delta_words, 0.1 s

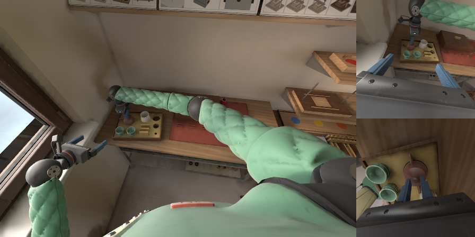R -353 772 622, 1 100 0, 2 0 100, 24. L -391 582 318, 19 50 84, 98 0 -22, 110. Base. Head -13 52. Camera 868, 0 79 61, 100 0 0

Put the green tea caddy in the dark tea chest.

R up 20 near 1 tipaway 0 L right 0 B500500500 E501500
